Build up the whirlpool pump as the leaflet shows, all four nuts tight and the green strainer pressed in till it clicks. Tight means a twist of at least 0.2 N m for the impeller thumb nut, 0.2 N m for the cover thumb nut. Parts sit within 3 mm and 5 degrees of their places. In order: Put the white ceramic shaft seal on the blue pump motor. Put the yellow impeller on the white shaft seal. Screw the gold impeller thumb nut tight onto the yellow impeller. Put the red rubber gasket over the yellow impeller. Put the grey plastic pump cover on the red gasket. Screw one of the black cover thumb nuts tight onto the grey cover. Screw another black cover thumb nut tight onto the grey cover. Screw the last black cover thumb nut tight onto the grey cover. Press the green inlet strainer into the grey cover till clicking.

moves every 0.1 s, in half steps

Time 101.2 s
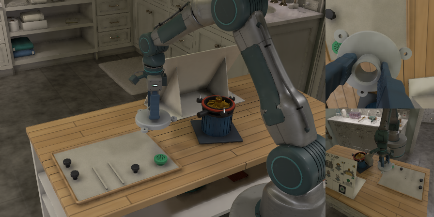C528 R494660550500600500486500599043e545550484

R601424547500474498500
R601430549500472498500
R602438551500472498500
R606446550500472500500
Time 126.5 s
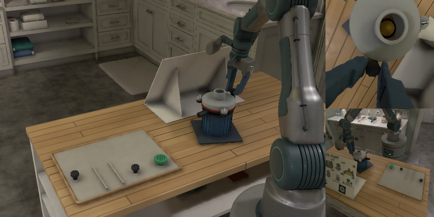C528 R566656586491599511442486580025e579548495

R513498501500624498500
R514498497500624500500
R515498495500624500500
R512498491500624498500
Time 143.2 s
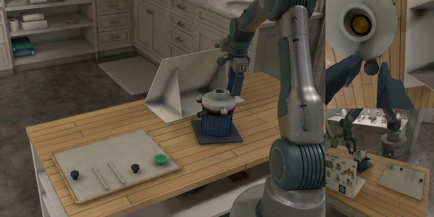C528 R567656587498599513484487598034e578547495

R485496489500376502500
R487496487500374502500
R490498482500374500500
R494498481500376500500
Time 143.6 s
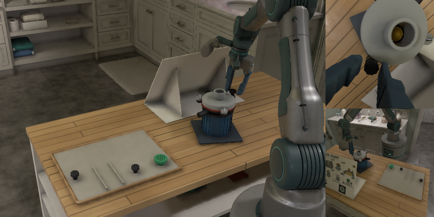C528 R564656585488599506410487541034e579548496

R498498480500376500500
R499498480498376502500
R503498479498374500500
R506496482500374500500
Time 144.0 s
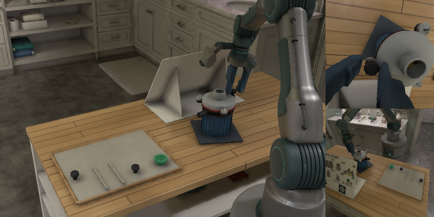C528 R564656581487599494410486458034e579551499

R509496484500376500500
R513496487498376500500
R516498490498376498500
R517500494500376498500
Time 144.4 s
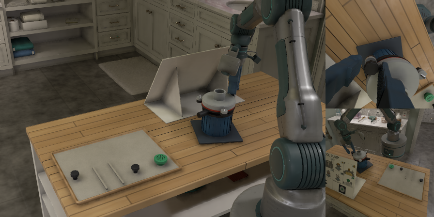C528 R567656579496599487475486404034e578552501

R516500496500376500500
R515500501500376500500
R513500505502376498500
R512500508502376498500
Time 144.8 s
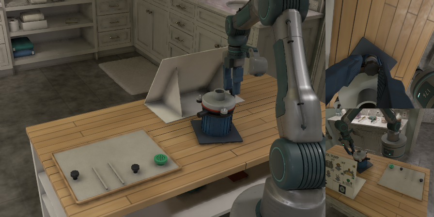C528 R570656580507599488556486419034e576552501

R510498510502376500500
R507496513500384500500
R502496508500424498500
R497498503502468498477
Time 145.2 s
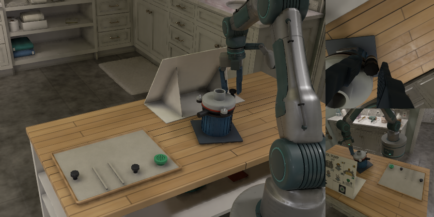C528 R572656582513599496596486476034e575551499

R496498499
hold
hold
hold
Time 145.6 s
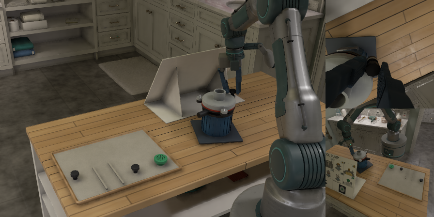C528 R571657582514599497597485481025e575551499

hold
hold
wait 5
R496496493500550502500
R493496487500600502500
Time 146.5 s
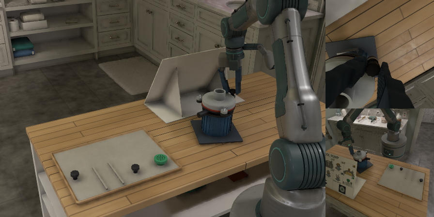C528 R571657582513599494591486461025e575551500

R491496486500626502500
R489496486500628502500
R485496489500628502500
R484496491500628502500
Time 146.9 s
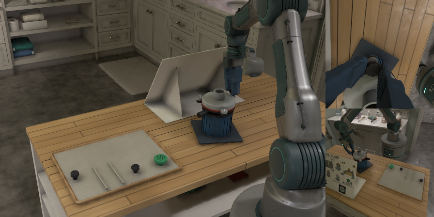C528 R569657580504599486527486405025e576553502

R485496495502628500500
R484496500502628500500
R484496502502628500500
R487496505502628502500
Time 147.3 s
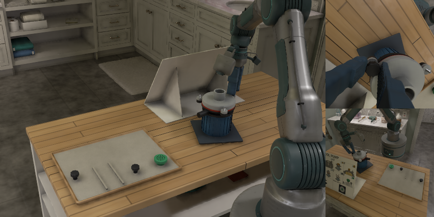C528 R566657580492599488443486419025e578553502

R488496509502628500500
R492496510502630500500
R494494512502630500500
R496494511502630500500
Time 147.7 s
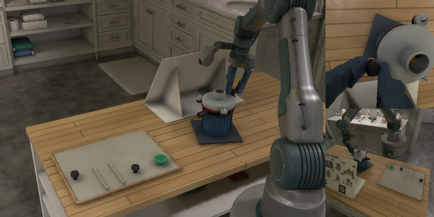C528 R564657583486599499401486494025e580550499

R500494510502630500500
R504494509500630500500
R508494508500632500500
R510496508500632500500
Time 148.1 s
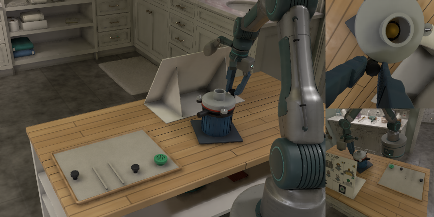C528 R565656585490599509425486565025e579548495

R513496505502632500500
R515496501502632500500
R514498499502632500500
R513500495500632500500
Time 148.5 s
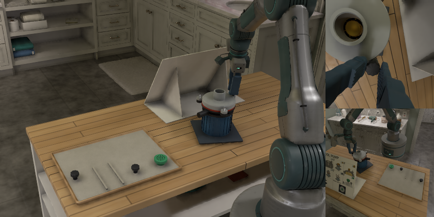C528 R568656587501599514515486598025e578547494

R512500491500632498500
R512500489500624498500
R508500490500582498500
R503502493500538498500
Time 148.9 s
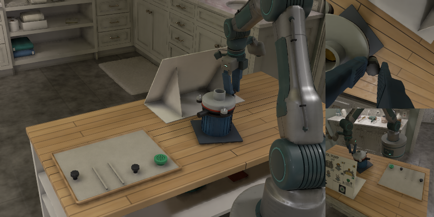C528 R570656585510599510573486567024e576548495

hold
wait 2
R502502498498502500515
R502502500498502500509
R504502501
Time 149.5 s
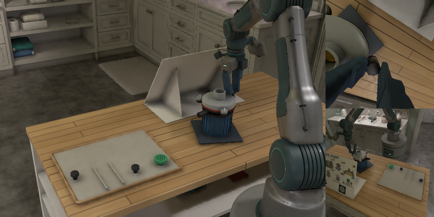C528 R571656585511599509574486565027e576548496

R502500500500500500500
hold
hold
hold
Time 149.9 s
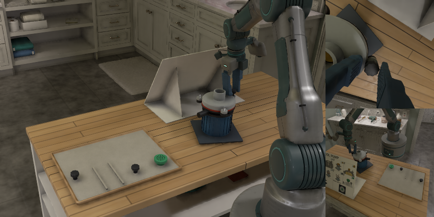C528 R571656586511599509574486565033e576548496

R500498498
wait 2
R499470496
R492444492500496500505
R463430473500480500500
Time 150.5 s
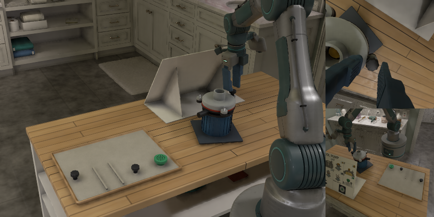C528 R570650585510599509573486567033e576547494

R430442454500462500500
R400466439500446500500
R388488431500438500500
R383504426500436500500
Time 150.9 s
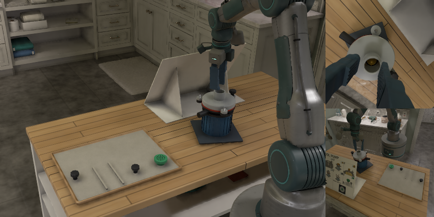C528 R550644573507599513543486589038e571541483

R384508424498436500500
R386508423498436502500
R386510423498436502500
R388512423498436502500
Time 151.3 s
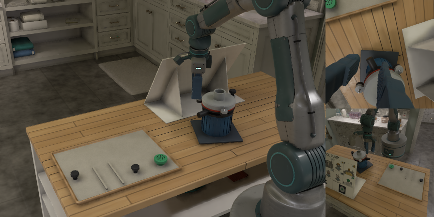C528 R530646561502599514506486599038e566539475

R390518420498436502500
R390520422498436502500
R390524422498436502500
R391524424498434502500
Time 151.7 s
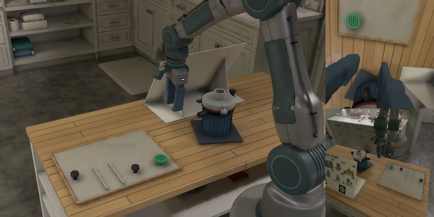C528 R505651544495599513458486590038e560539471

R391526424498436502500
R391526424498436502500
R389528425498436502500
R389528425498436502500
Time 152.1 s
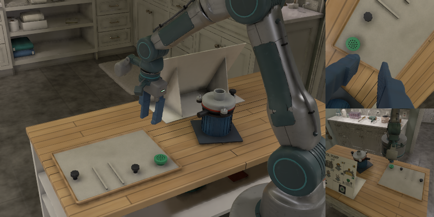C528 R483656529490599509423487562038e551541469

R389528427498436502500
R389524427498436502500
R389522427498434502500
R388524423498436502500
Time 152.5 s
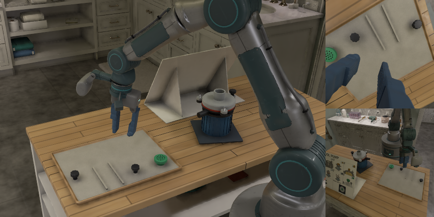C528 R463661517488599505405487528038e538546468

R390528420498436502500
R392526422498436502500
R393522426498436502500
R396524429498438502500
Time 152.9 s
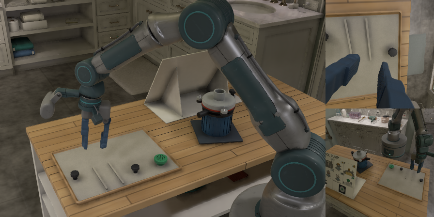C528 R438667500487599498403487479038e524554466

R401534436498442502500
R433548456498460502500
R466554477498480502500
R492538494498494502500
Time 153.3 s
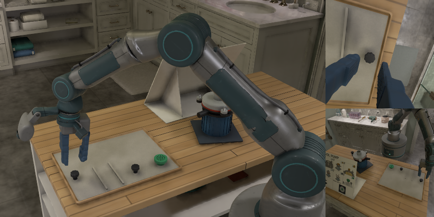C528 R426676492488599495411487456038e512565465

hold
hold
hold
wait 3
R504498501
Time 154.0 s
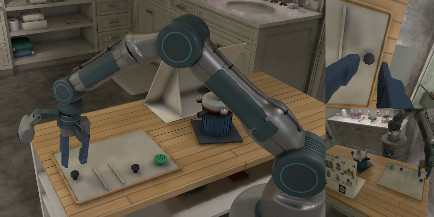C528 R426677492488599494411486456038e512566466

hold
hold
hold
R506514499
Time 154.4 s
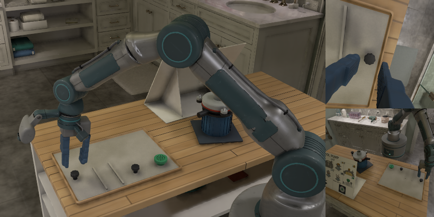C528 R426678492488599494411486457038e512566466

R506532501
R506546501
R502542502
R504534499
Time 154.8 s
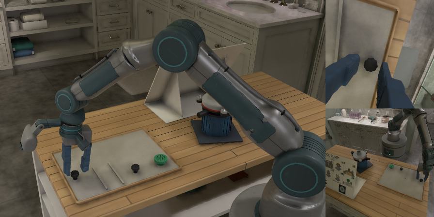C528 R427687493488599494411486456038e509569467

R504524499
R502512500
R502502500
hold
hold
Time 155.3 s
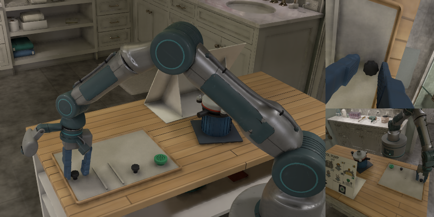C528 R427689493488599494411486457038e508571468

hold
R504498499
R506498501500500500473
R506498501
hold
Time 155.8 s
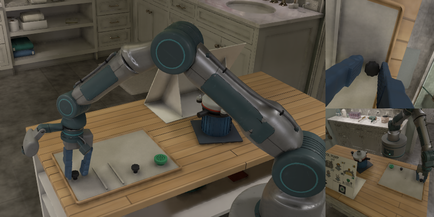C528 R427689493488599494411486457026e508570468

hold
hold
hold
R504494499
R504486499
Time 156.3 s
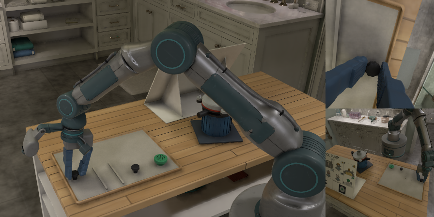C528 R428689493488599494411486457025e508570468

R504474499
R504460499
R504454499
R502454500
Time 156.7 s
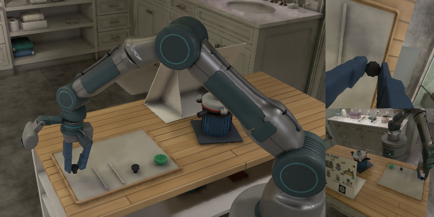C528 R428682493488599494411486456025e511567467

R500462500
R500474500
hold
hold
R504498499
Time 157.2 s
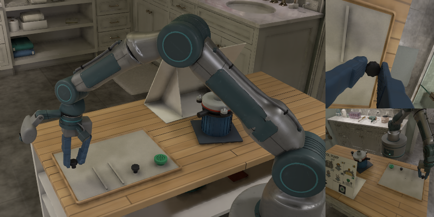C528 R427678493488599494411486457025e512566466

hold
R509488502500496500500
R516470507500490500500
R541458519500476500500
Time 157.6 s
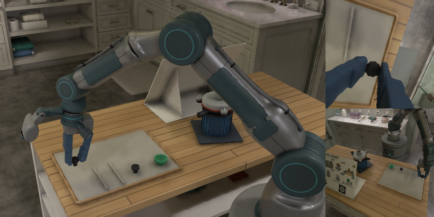C528 R429676494488599494412487454025e513564467

R575456532500456500500
R604460542498440500500
R613458546498432498500
R613458548500430498500
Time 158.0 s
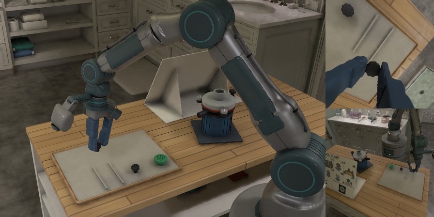C528 R446668501490599489435485425025e525555469

R610460549502430498500
R610460549500432498500
R611458549500432498500
R614458550502432498500
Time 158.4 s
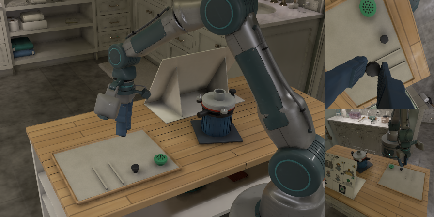C528 R470660512496599486483485403025e537548472

R616458550502430498500
R616460550501430496500
R616460550501430496500
R616462550502430498500
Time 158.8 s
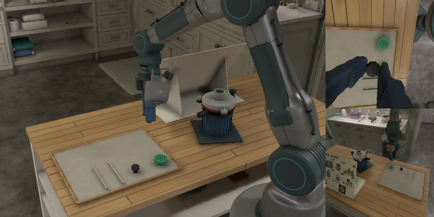C528 R493652522503599487531486406025e549543472

R618464551502430498500
R621468553502430498500
R619472553501432496500
R619476555502432498500
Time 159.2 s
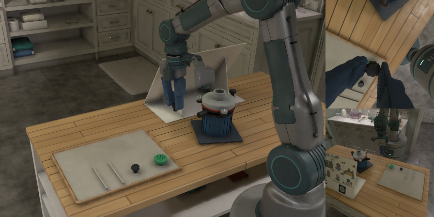C528 R516646532509599490571486431025e559539471

R619480555502430498500
R620484557502430498500
R616488558502430498500
R612492561502430498500
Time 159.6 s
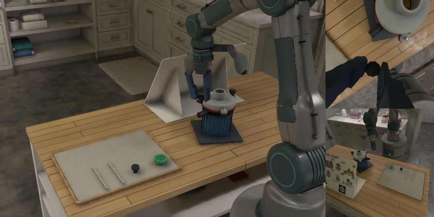C528 R539644543512599495595487472025e567537470

R612494559503430497500
R602504551503438497500
R583516541503450497500
R553530527502468498500
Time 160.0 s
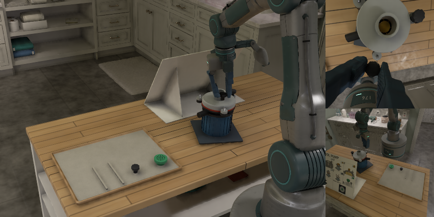C528 R558646553513599501598487511025e573536472

R525538513
R504532501
R500516498502500500500
hold
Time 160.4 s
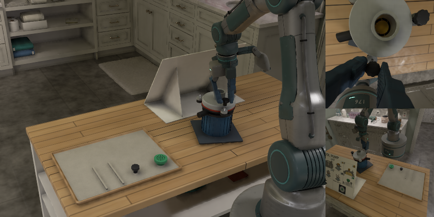C528 R560651554514599502598486514025e573538475

hold
R500498498
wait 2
R499498496
R497498497
hold
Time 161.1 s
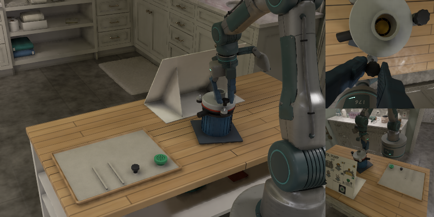C528 R559652554514599502598486514025e573537475

hold
hold
R502504498
R502512498
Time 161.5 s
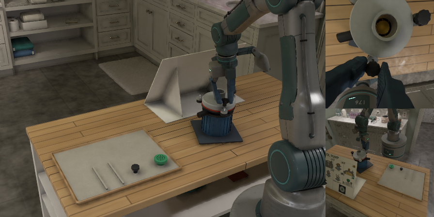C528 R559652554514599502598486514025e573538475

R502518498
R502520500
hold
R502504498
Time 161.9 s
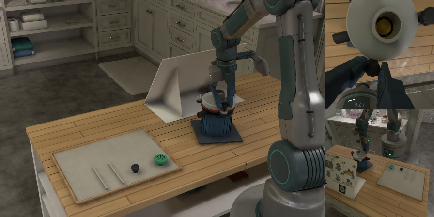C528 R559656554514599502598486514025e573539477

hold
hold
R500498492500548500500
R499498486500598500500
R496498482500628500500
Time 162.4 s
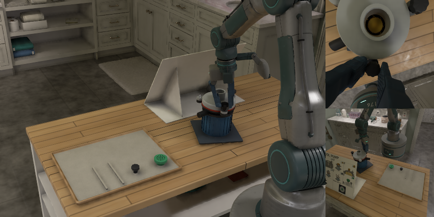C528 R559656553514599499599486494025e572539478

R494498483500628500500
R490498484500628500500
R487500487500628500500
R486500491500628500500
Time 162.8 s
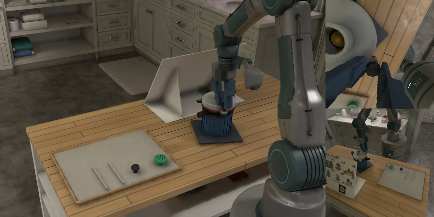C528 R558656550507599488548486413025e573540481

R484500493500628500500
R485500497500628500500
R484500502500628500500
R486500503500628500500
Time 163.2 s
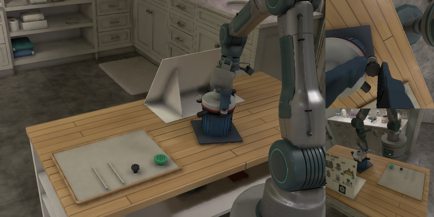C528 R555656550496599486473486405025e575540481

R487502505502628500500
R490502508500628500500
R492502510500628500500
R496500511500628500500
